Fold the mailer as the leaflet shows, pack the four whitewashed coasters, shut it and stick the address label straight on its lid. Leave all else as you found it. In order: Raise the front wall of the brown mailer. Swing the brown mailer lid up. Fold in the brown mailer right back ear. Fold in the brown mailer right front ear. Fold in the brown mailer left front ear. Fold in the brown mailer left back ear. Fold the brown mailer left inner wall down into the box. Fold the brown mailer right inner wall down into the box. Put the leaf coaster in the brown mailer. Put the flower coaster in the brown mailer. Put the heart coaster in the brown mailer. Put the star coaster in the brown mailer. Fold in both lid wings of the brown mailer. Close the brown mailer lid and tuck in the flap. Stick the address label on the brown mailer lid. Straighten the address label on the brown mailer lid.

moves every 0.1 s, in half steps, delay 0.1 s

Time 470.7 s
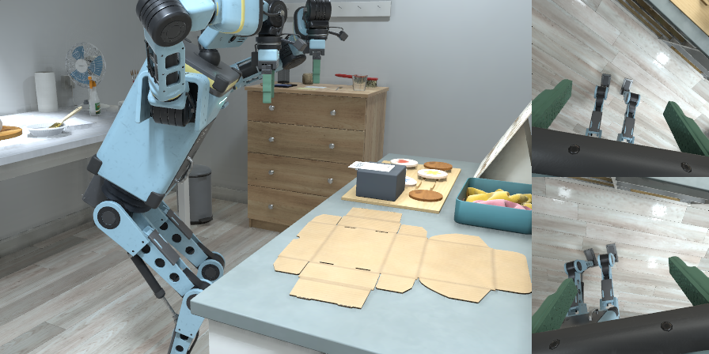C515 R502544602501600500491500400110e443493551 L540539681500600500491500400110e523519748

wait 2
R499500497
R498500495503500499500
R497500492507502498500
R496498488507502498500e484514487
R493498484509502499500e480516486
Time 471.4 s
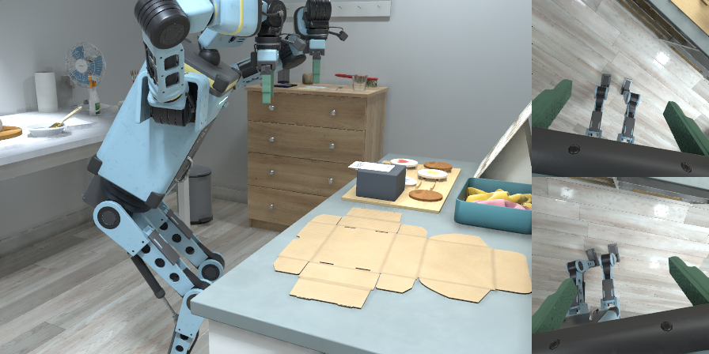C515 R502544601501600504490504401110e441496549 L540539681500600500491500400110e523519748

R491500484511502498500e478522479
R490502481514502497500e476530473
R491502479516500498500e474536473
R490504481518500498500e474542473
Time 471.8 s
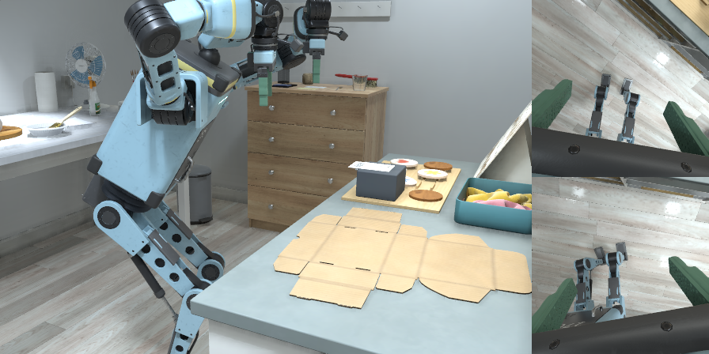C515 R500544597503599513489513401110e436502543 L540539681500600500491500400110e523519748

R489504483519500496500e475548471
R489506485521498495500e476554469
R488510487525496497500e478562468
R488514491525492497500e484568468
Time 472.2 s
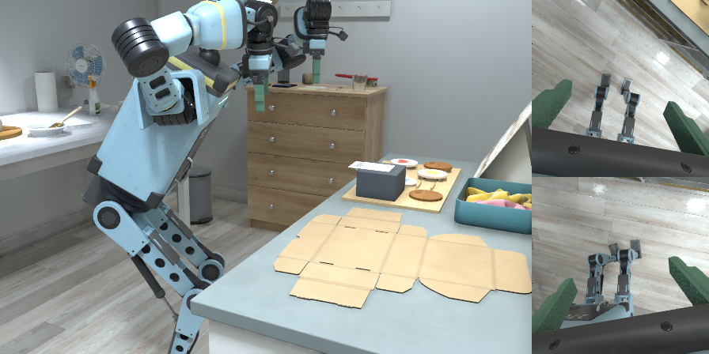C515 R498545593506596528491529405110e431515536 L540539681500600500491500400110e523519748

R491514496526490495500e490574470
R492514503528488494500e498578473
R493516512530484495500e505582476
R495516519530480495500e516584481
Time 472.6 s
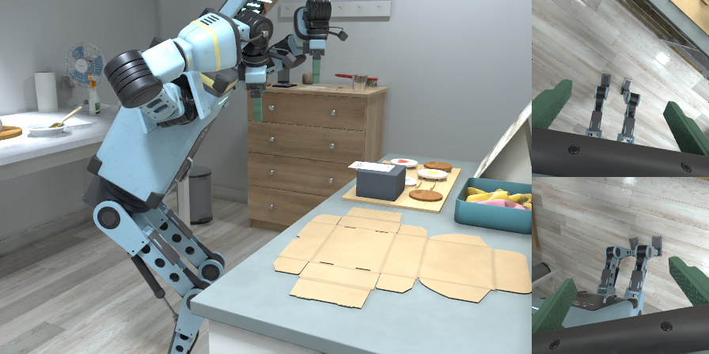C515 R496548593506587549500549413110e430532530 L540539681500600500491500400110e523519748

R497514525531476493500e525586484
R498512533531474493500e536586490
R497510542529470492500e549582495
R499510547525466490500e558578501
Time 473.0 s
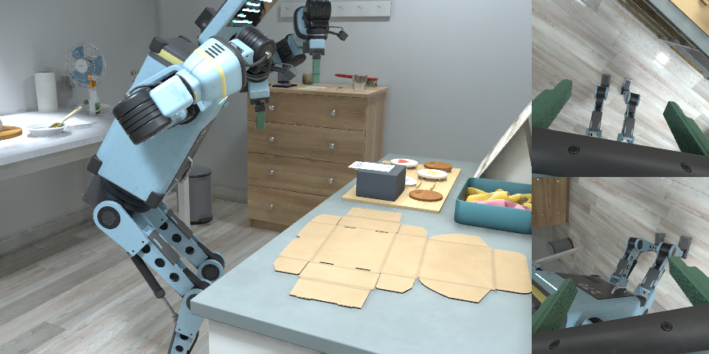C515 R495551599499573568518567428110e438551528 L540539681500600500491500400110e523519748

R508508540518470488500e560558506
R516512530508474484500e557540509
R522512526503476482500e556526511
R523512528498476482500e559516514
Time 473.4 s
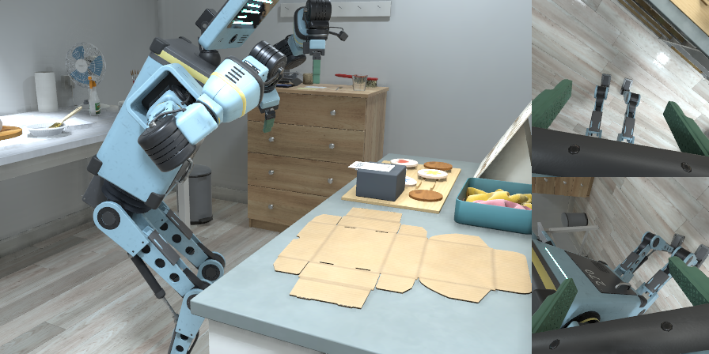C515 R497553607490566574541571442110e451561530 L540539681500600501491501400110e523520748

R524512531496474481500e561506515
R523512535494472483500e562498518
R520510538492472482500e565494521
R519508540490474481500e562484522
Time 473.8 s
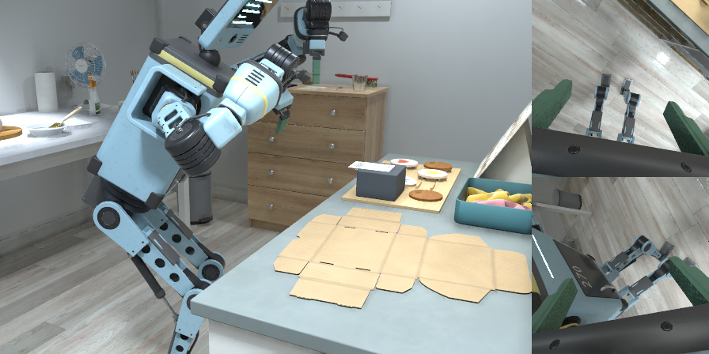C515 R502556615484570569561562451110e465561534 L540539681500600501491501400110e523519748

R517510539488474482500e560480523
R518506537486472482500e559470525
R517508534484472481500e554464526
R515508534481474482500e552462527
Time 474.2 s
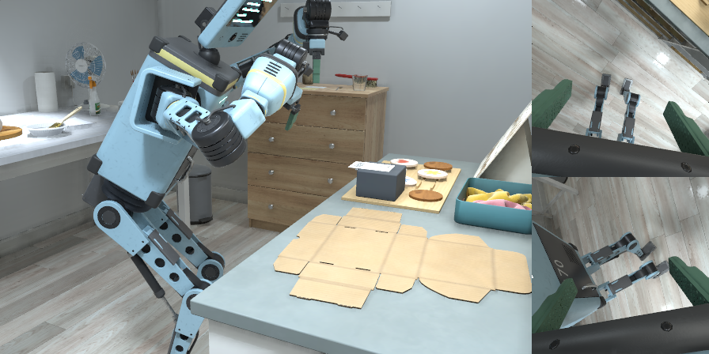C515 R505558623481579558578548460110e478555540 L540539681500600501491501400110e523519748

R514506531481476482500e547458529
R513508527481476482500e540456529
R512508524479478483500e536450529
R512506520478480485500e532448528
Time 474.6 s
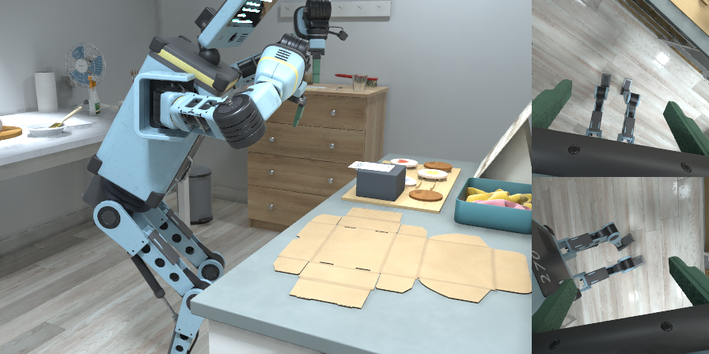C515 R508560630483589542590532470110e488545546 L540539681500600501491501400110e523519748

R513504516480482486500e524450527
R513506511480482486500e521454528
R513504510480484486500e516450525
R510506506479486488500e514456525
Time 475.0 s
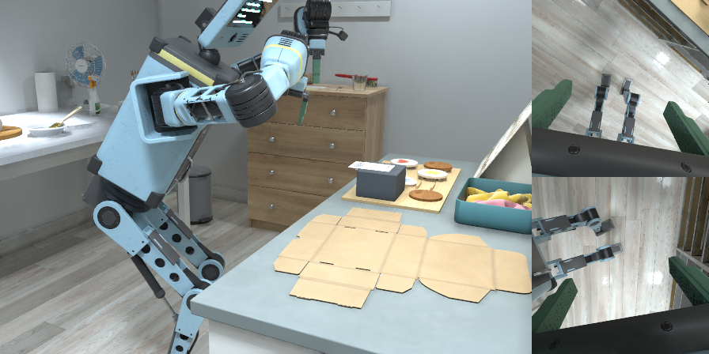C515 R511561633488596525596517480110e492534552 L540539681500600501491500400110e523519748

R511502504481488488500e510458523
R510500502483490489500e507462522
R511500500484492492500e504466519
R510500497486494492500e502470516
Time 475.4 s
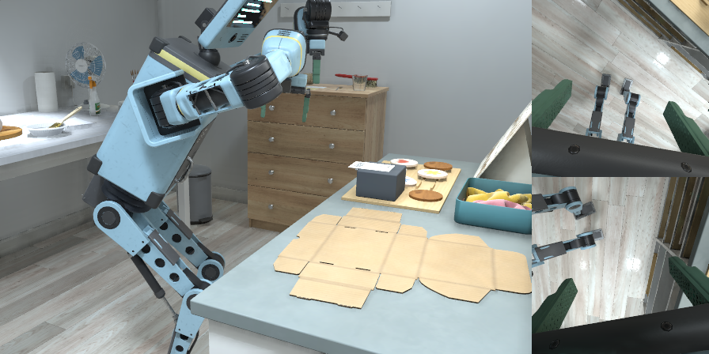C515 R513562634495599510599507487110e494526557 L540539681500600501491501400110e523520748

R507500498490494494500e501474513
R507500498491494495500e502480511
R505500498493496495500e501486509
R503500499494498498500e500490506
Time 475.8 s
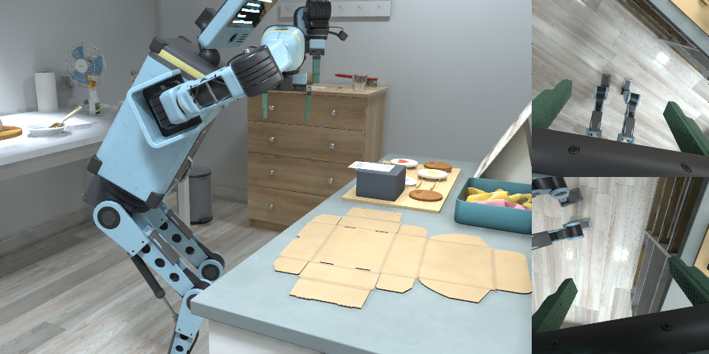C515 R515562634499600502600501491110e494522559 L540539681500600501491500400110e523519748

hold
hold
hold
hold
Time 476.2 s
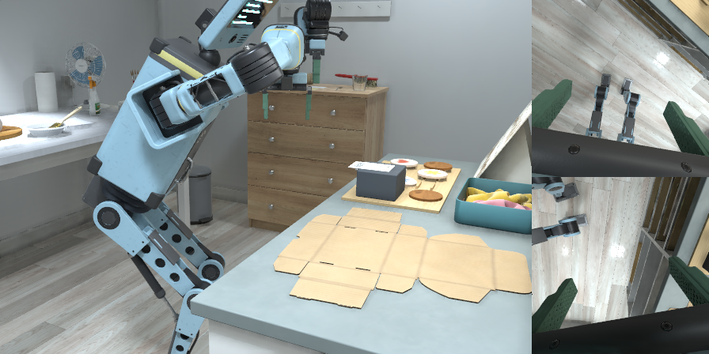C515 R515562634500600500600500491110e494521560 L540539681500600500491500400110e523520748

hold
B501498499
B503494497
B505490496
B506487495
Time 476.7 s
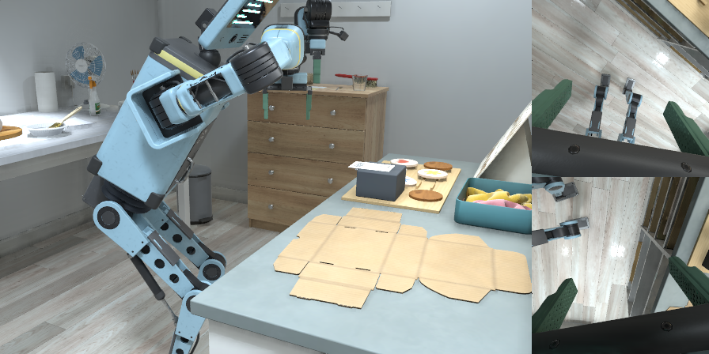C515 R515562631500600500600500491110e494521557 L541539678500600500490500400110e525520745

B507484493
B508482492
B510479491
B512476489
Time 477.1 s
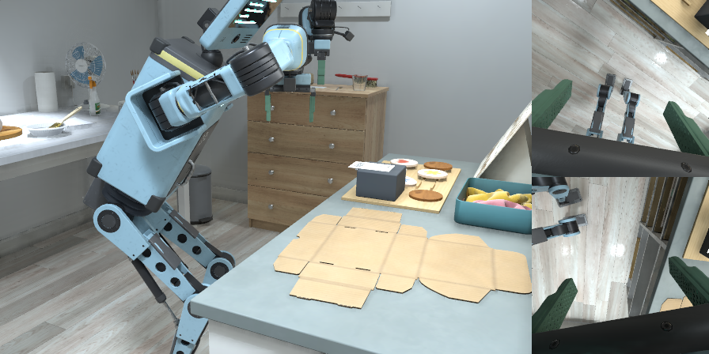C515 R517562620500600500599500488110e494521547 L544539667500600500488500401110e529520734

B513473488
B513470488
B514468487
B515467485
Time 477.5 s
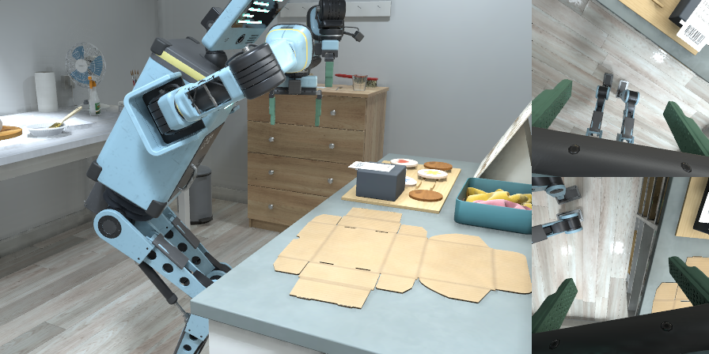C515 R520562603500600500599500485110e494521531 L548539649500600500484500401110e536520717

B516465484
B517464484
B518463484
B518462484
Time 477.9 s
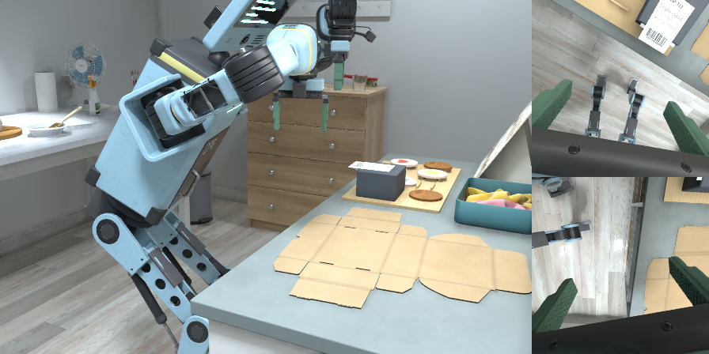C515 R522562582500600500598500480110e493521511 L553539627500600501479500402110e544520695

B517461484
R500500500 B517460483
B518461483
B518462483
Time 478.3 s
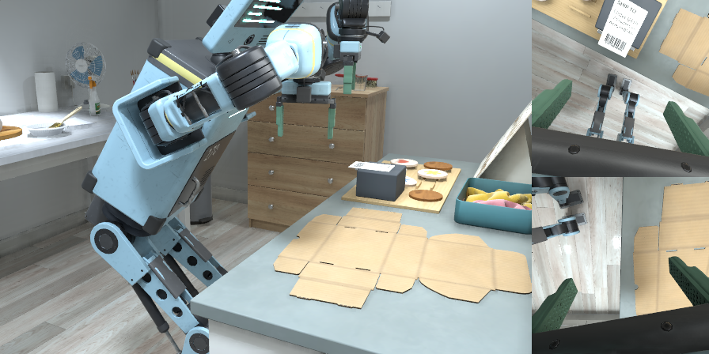C515 R523562559500600501597500475110e490521490 L556539602500600501474501403110e551520671

B518462483
B517463484
B516464485
B515466485
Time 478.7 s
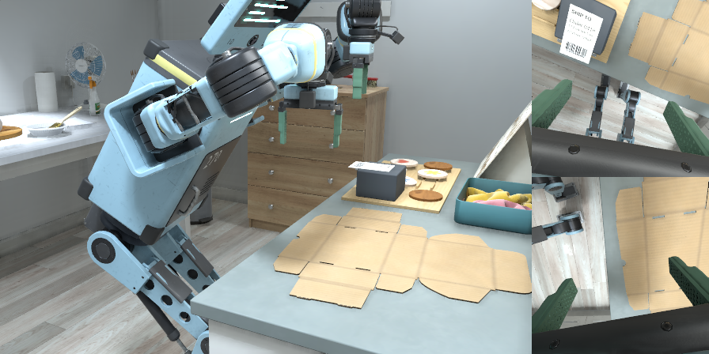C515 R523562537500600501595501470110e487521470 L558539578500600501469501405110e556520647

B515468486
B514470487
B513472488
B512474489
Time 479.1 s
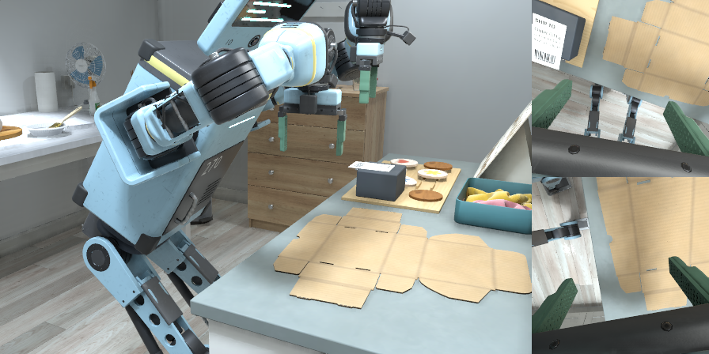C515 R523562519500600501594501466110e484521454 L559539559500600501466501406110e560520628

B511476490
B510479491
B508483492
B506486494
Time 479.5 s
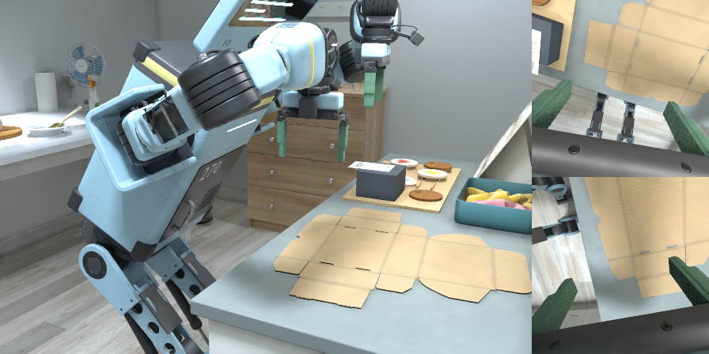C515 R522562507500600501593501463110e481521442 L559539545500600501463501407110e562520614

B505489495
B504492497
B502496498
hold
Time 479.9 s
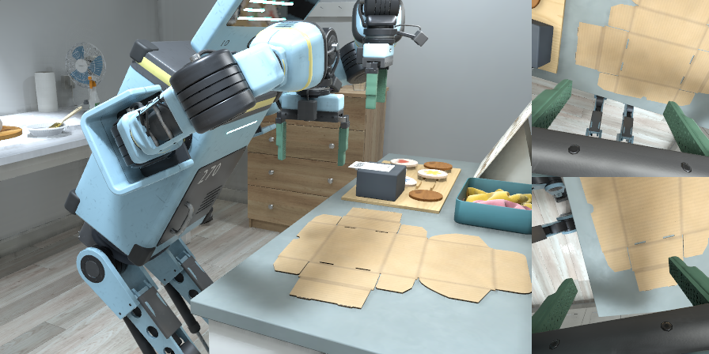C515 R521562502500600501593501462110e479521438 L559539540500600501462501408110e563520609

hold
hold
hold
hold
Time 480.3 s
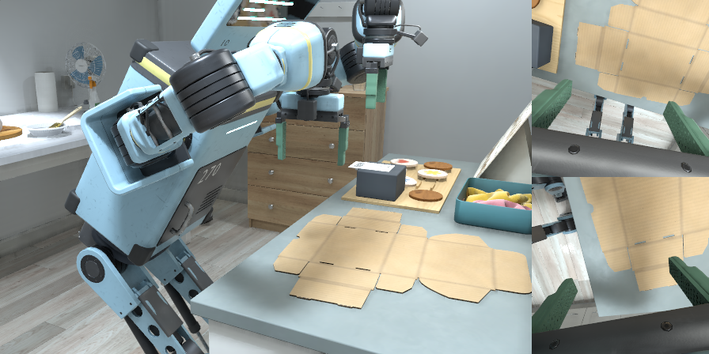C515 R521562502500600500593500462110e479521438 L559539540500600501462500408110e563520609

hold
hold
R499516497 L498526493499500497496e500496511
R497534497 L497552486498500495492e499490519
R496540499 L499560487498500495500e497488518
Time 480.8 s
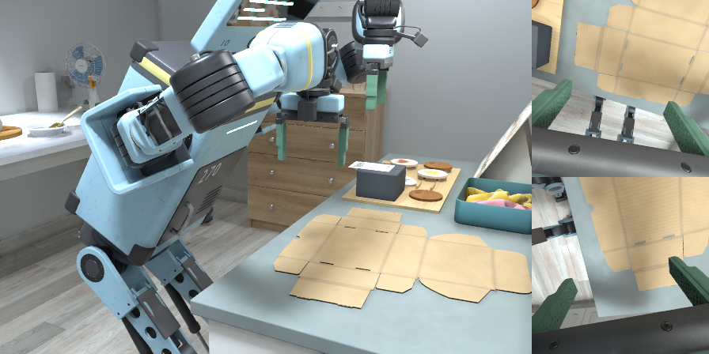C515 R521564502500600500593501462110e479523437 L559543539501600500462501408103e562518611

R496540499499500497500 L499560487498500495496e499498513
R498540499 L499558487497500492500e505512504
R499538497 L501558487497500492496e510522502
R499538497 L501560487496500494500e511524500
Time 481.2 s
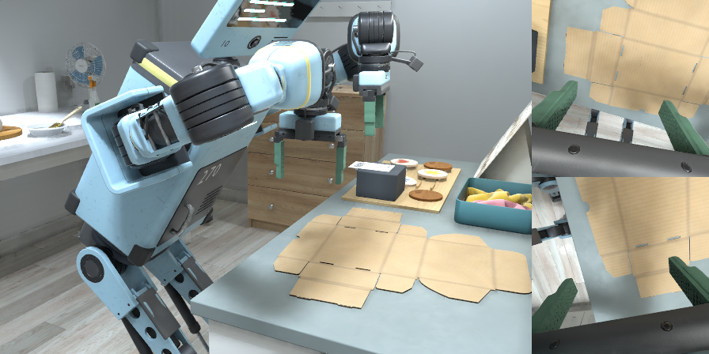C515 R520573502501600500593499462110e479527436 L559556536506600498462501408094e563520612

R499538497 L499562487498500495496
R496538499 L496560488498500495500
R494536498501500498500 L496556488496500494496
R495534496 L496556488497500492500
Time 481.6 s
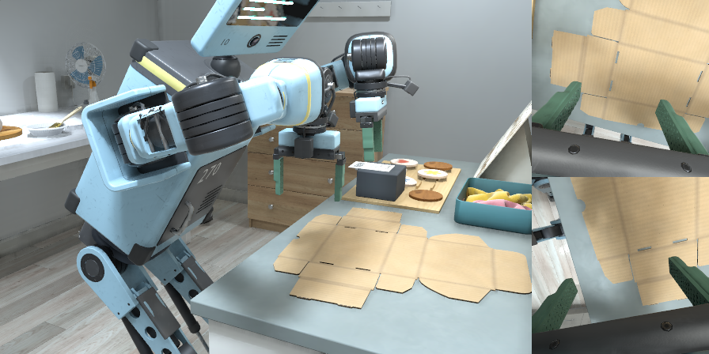C515 R520581501501600500593499462110e479531434 L558569534511599496462500408086e565526611

R497534497 L496558488498500493496
R498536499498500499500 L496558488498500495500
R498538499 L498560489496500494496
R496540499 L501558487496500494500
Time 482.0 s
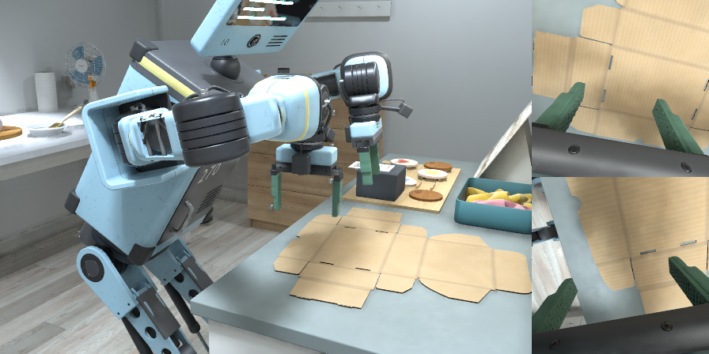C515 R519589501502600499593498462110e480535433 L558582531516599494462501407078e567532609

R496540499501500498500 L501558487498500493496e502520488
R496540499e497516497 L499558487498500493500e503520486
R499540497 L501558486496500494496e503524486
R501536498 L502558488496500494500
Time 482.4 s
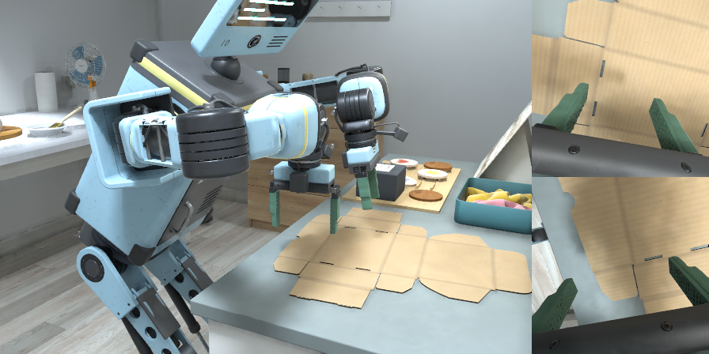C515 R518598500502600500593498462110e480539433 L558595528521598492462501407070e567537606

R498534499 L500554489498500495500
R496522499 L498532493
R498508499499500497500 L501510498499500497500
L500500500
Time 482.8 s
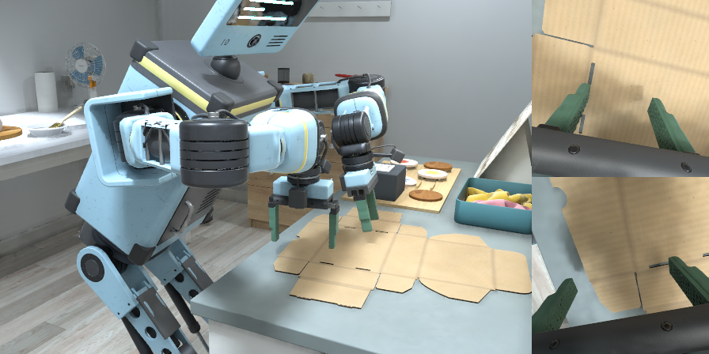C515 R518604500503600500593497462110e480542432 L558604526523597491462501407070e567541604

R500500500500500500500
hold
L500502500
L499514502
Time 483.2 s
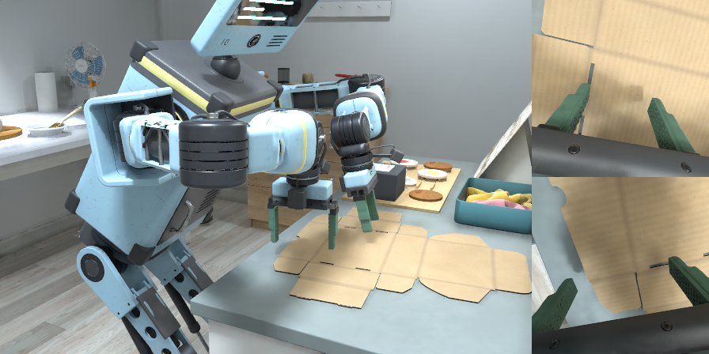C515 R518604500503600499593497463110e480542432 L558604526524597491462501407070e567541604

L497526503
L497532503
L497530501
L498518499
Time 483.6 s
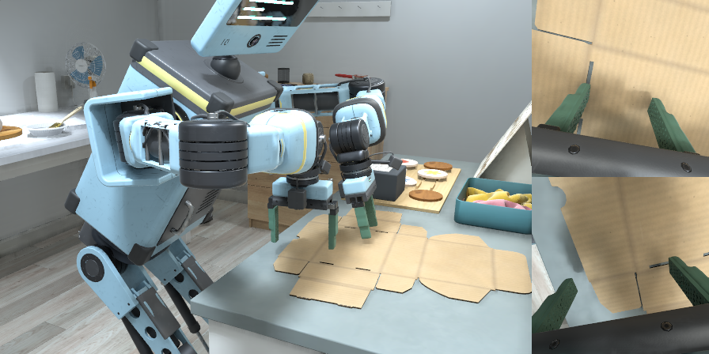C515 R518604500503600499593497463110e480542432 L557610527524597491462501407070e568544604

hold
L498508499
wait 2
L498510499
L498512499501500503500
L498516499
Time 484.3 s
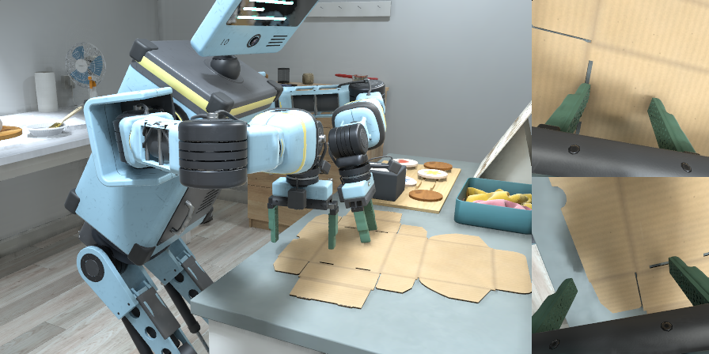C515 R518604500503600499593497463110e480542432 L557611527525596491462501407070e568544604

L500500500500500500500
hold
hold
hold
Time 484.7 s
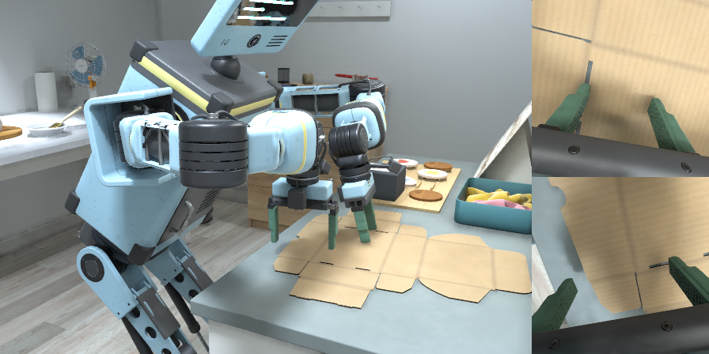C515 R518604500503600499593497462110e480542432 L557611526524597491462501407070e568544604

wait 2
L498502499
L497506501
L497510501
L497512501501500503500
